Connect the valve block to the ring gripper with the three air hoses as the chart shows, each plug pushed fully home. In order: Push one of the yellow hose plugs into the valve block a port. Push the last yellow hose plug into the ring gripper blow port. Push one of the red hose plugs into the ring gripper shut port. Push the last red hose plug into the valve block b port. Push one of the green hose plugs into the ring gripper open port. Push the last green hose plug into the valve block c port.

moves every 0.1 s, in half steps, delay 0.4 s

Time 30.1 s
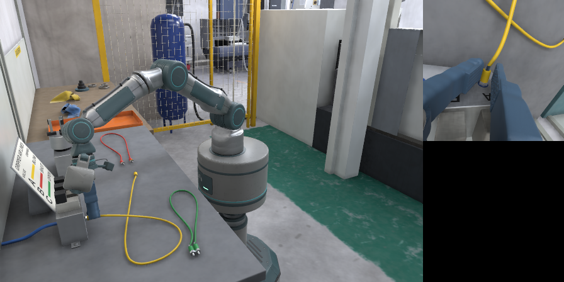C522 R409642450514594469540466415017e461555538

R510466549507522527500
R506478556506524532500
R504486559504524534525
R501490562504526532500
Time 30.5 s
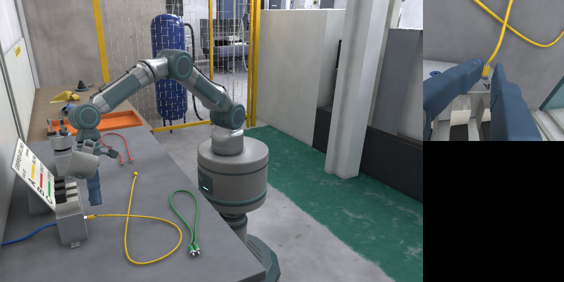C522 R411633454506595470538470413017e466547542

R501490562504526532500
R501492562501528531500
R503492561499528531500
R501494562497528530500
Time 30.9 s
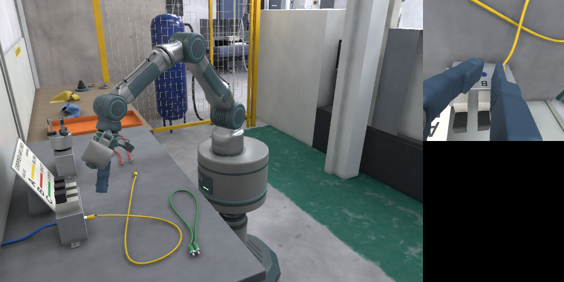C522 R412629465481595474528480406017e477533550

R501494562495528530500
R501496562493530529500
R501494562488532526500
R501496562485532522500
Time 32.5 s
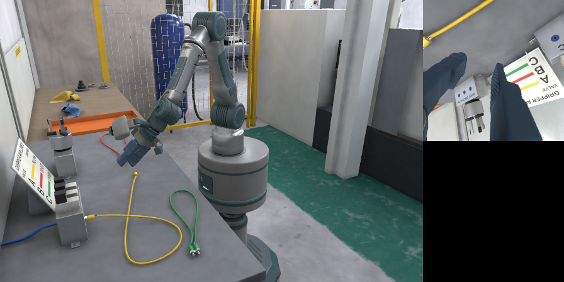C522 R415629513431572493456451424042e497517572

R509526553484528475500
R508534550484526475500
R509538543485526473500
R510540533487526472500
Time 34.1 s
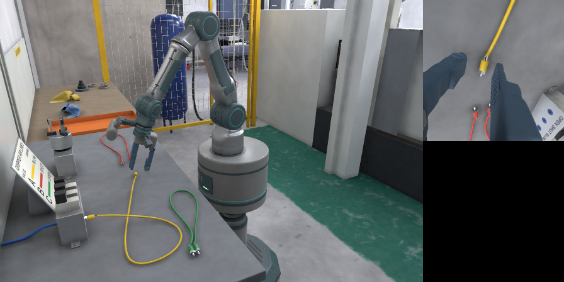C522 R419647536468594493409467476042e490517580

R502522501
R502512501
R500508502
R500508500500500500481
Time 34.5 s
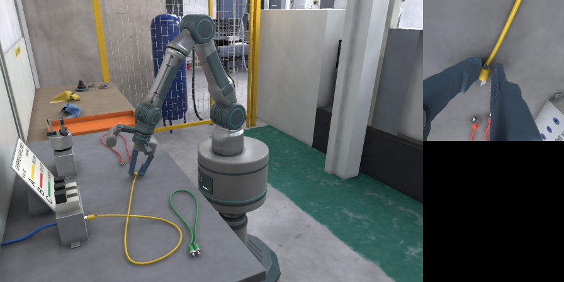C522 R418654535468595494409468476020e486519576

hold
hold
hold
R497504503
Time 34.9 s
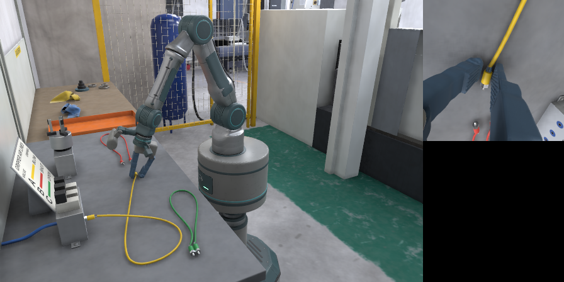C522 R418656535469595493409468476018e484520575

hold
hold
hold
R499494502
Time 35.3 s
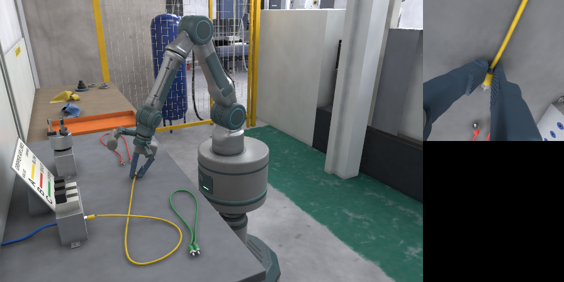C522 R418656535469595493409468475010e484520575

R499484502
R497468505
R498454507
R494446510499492504500
R488446511499484506500
R483450516500474510500
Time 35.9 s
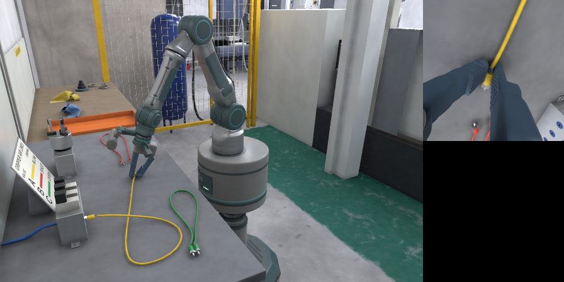C522 R418655535468595493409468475010e484520575

R478452520501468514500
R473456525504466516500
R472462528506466517500
R468468530508466517500
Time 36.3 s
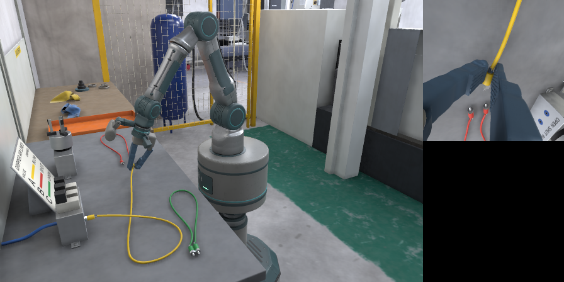C522 R416646536467594491411466471010e490516581

R467472533510466516500
R463476536512466514500
R463480536514466513500
R462482538515468513500
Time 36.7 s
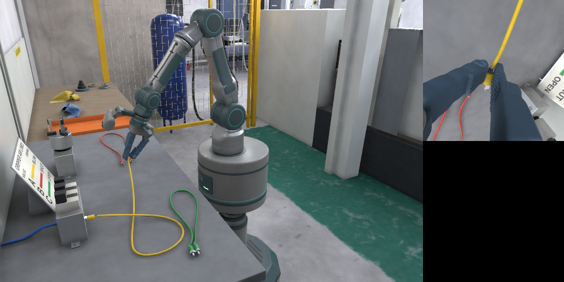C522 R411637541460590485424458450010e495514587

R464486538517468512500
R462490540519468512500
R462494540519468512500
R462496538518466508500
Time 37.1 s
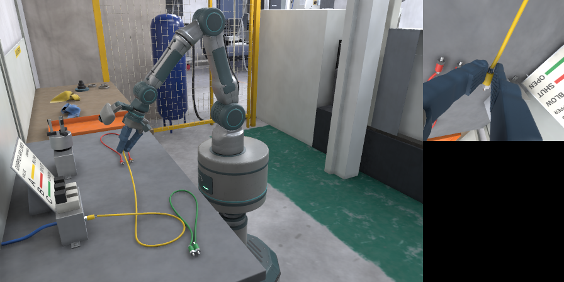C522 R404633547455588482443456430010e496513591

R464498538517466504500
R464500538512464497500
R466500537506464492500
R465502533501462489500
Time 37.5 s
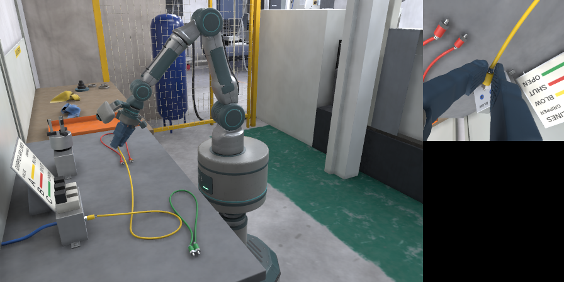C522 R396631555452586482464463415010e494514592

R464502531497464486500
R464504529490464486500
R464504528486466483500
R465506525484468483500
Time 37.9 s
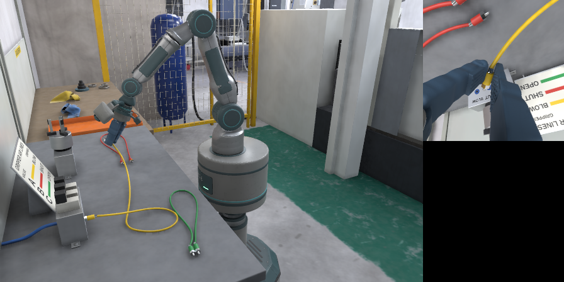C522 R388631563458588479486471405010e487515594

R464508523483470481500
R464512521481472482500
R462514520477474483500
R462518513475474483500
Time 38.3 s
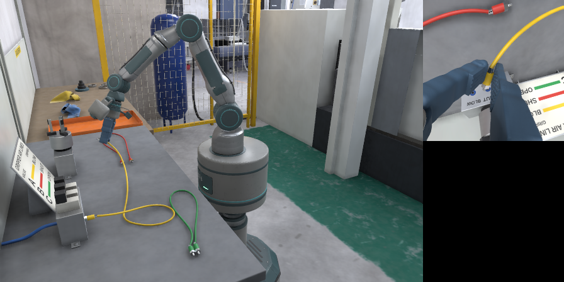C522 R381632569474590465507466406010e475520597

R463520509475476483500
R464524503475478483500
R467524500473478484500
R472524495471480482500
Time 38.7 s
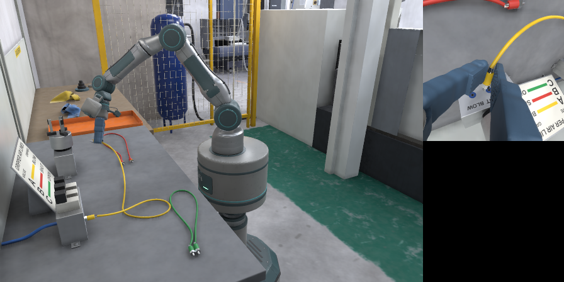C522 R373635573494586450520452415010e457530603

R477520491471482484500
R487516491476486487500
R494508493484490492500
R499502496491496496500
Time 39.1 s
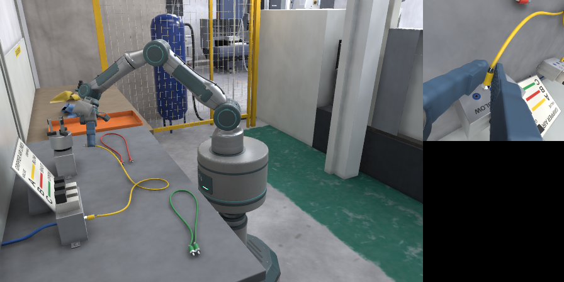C522 R365640575514576436526435429010e439547608

hold
hold
hold
hold
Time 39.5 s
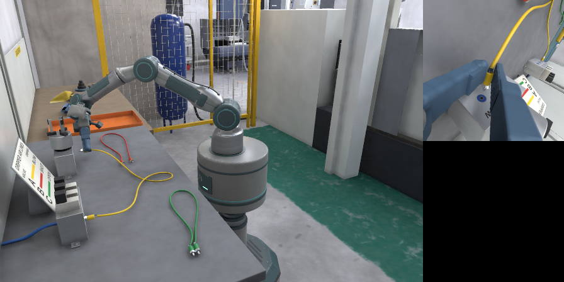C522 R361644573528562427526422443010e428563611

hold
R503498495500498500500
hold
hold
R504496499
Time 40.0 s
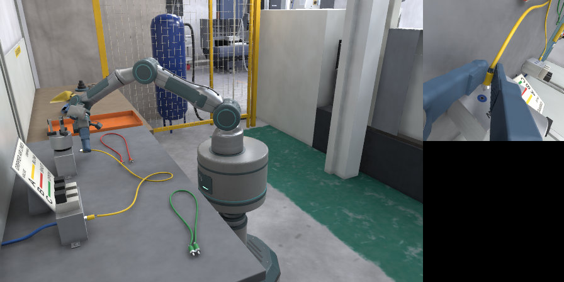C522 R360644573528561426526421444010e428564611

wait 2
R497498495
R487498491
R483498490
R483496490
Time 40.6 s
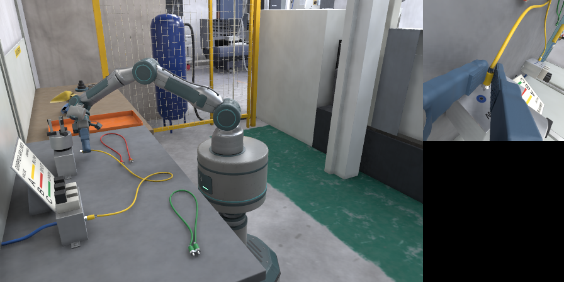C522 R361644573529561426527421445010e427564611

R485496491
R487496491
R487498491
R485498491
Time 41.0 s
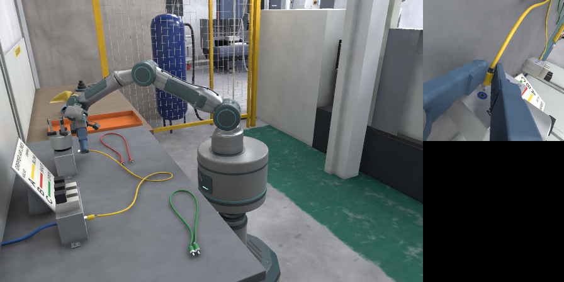C522 R358644572529561427527421445010e426567610

R483498490
R483498490500502502500
R485498491
hold
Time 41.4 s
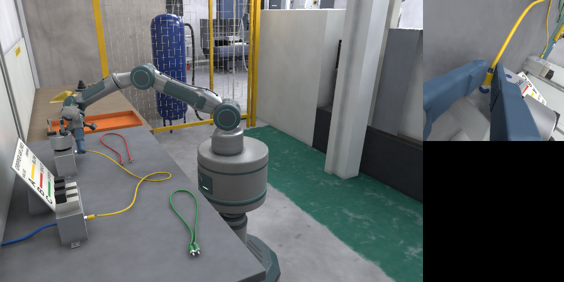C522 R355644570529561427526421445010e424570609

hold
R500498498
R506496501
R509496502
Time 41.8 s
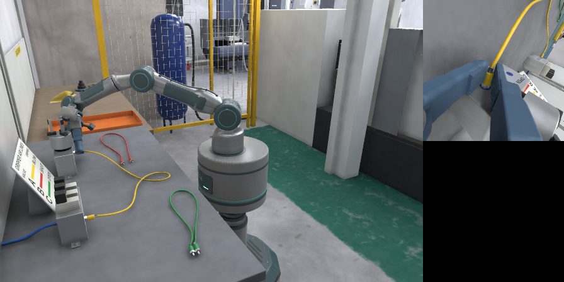C522 R354644570530561427526421444010e423573609

hold
hold
R504496499
R501496498500500500510
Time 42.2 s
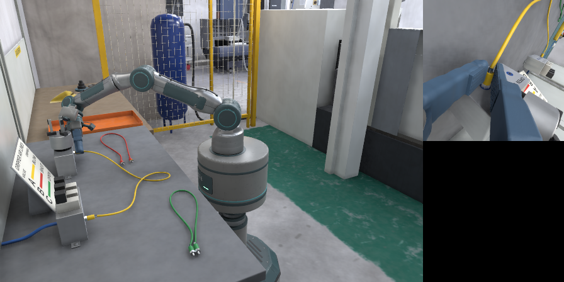C522 R354644570529561427526421444010e424571609

R501496498500500500506
hold
R502498500
hold
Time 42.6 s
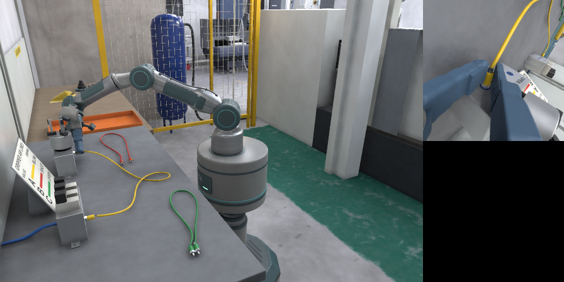C522 R354644570529562427526421444010e424570609

R504496499
R506494499
hold
hold
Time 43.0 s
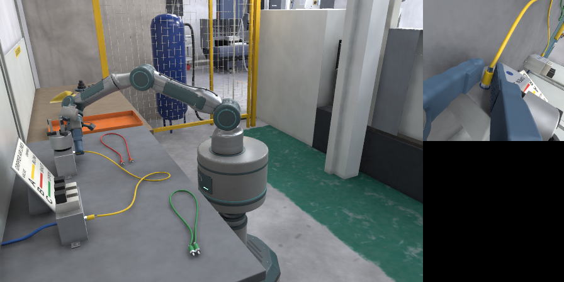C522 R354644569529562427526421444016e424571609

hold
R501490504
R500482510
R500474518
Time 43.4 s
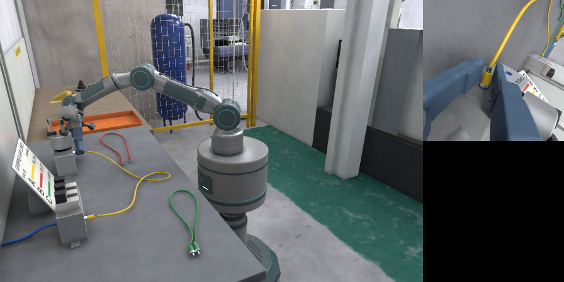C522 R354643569529562427526421444016e424570609

R499472523500500502500
R500470525500500508500
R502472524500498518500
R504472524501498529500
R502474524503498536500
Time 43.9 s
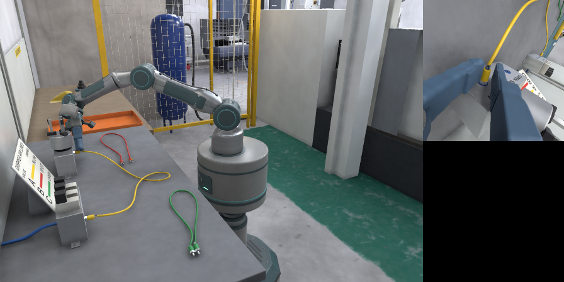C522 R354641571529562427526421444016e424570610

R504474524503498538500
R508474523504498540500
R515476519504498540500
R524478513504496540500
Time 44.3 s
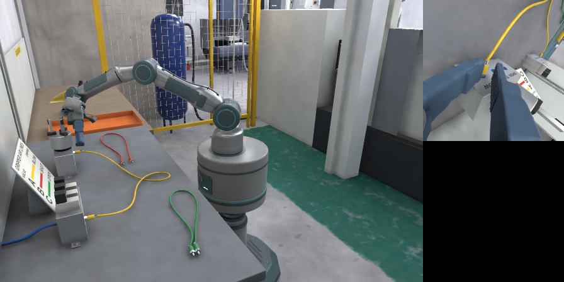C522 R353636576522565427536425444016e428563612

R530484503506494540500
R531488499508494539500
R532490494508492539500
R533492492507490537500
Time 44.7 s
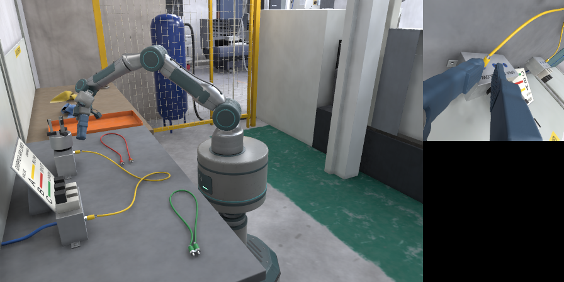C522 R354631581504570428556439444016e438549613

R533494490509490537500
R533494490509488537526
R534494488509486537500
R534496488511484534500
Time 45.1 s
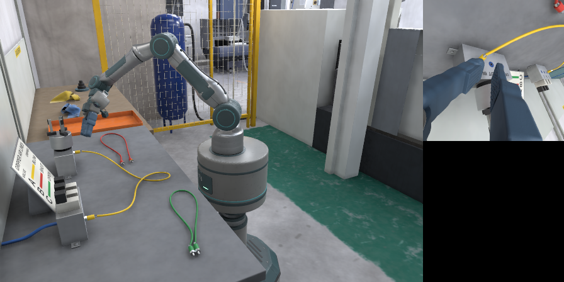C522 R360629581487571431573460444016e450536612

R534498486512482532500
R534498486514478532500
R534498486513476528500
R534498486514472525500
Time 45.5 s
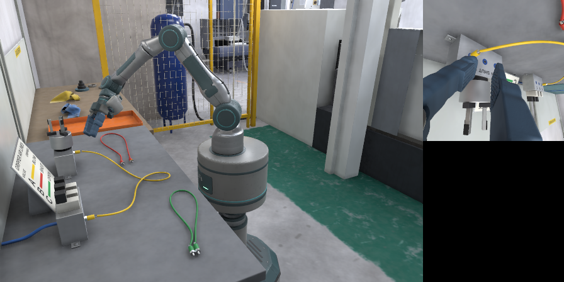C522 R366628579474570434585484449038e460529610

R535500485517470520500
R537502485522470515500
R538502487525472508500
R538504487528472505500
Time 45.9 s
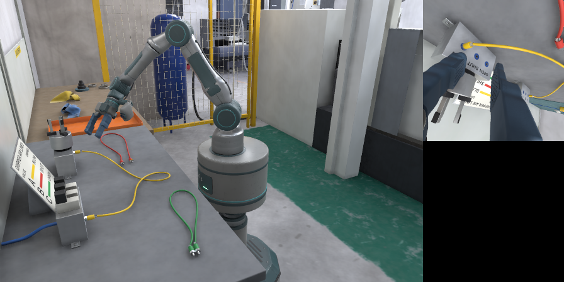C522 R373629577468570436592508462042e467524608

R536506489529472501500
R536510489530474497500
R536510489532476494500
R536512489531476492500
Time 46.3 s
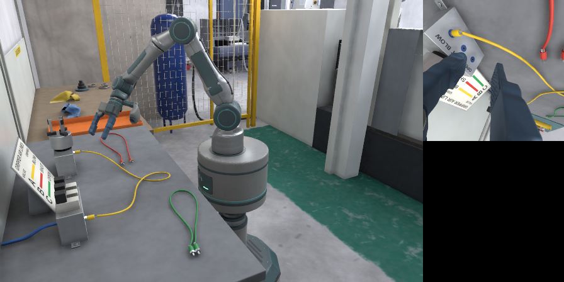C522 R379629574472575440596523484042e471522605

R537512491533476490500
R535516491532476488500
R535518491532476486500
R531522492529478485500
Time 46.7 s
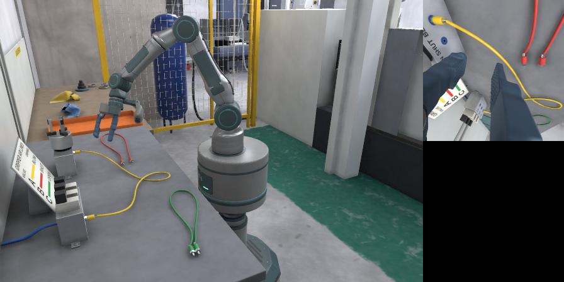C522 R386632572483587453597523507042e474520601

R530524495529478483500
R528526497531478482500
R524528498530480480500
R518528500528480481500
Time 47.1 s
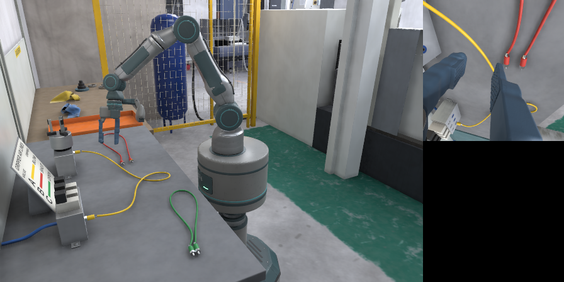C522 R393635570497596471595511528042e473521596

R513528501528480479500
R511522503528482479500
R509516502522486482500
R507510502514490488500
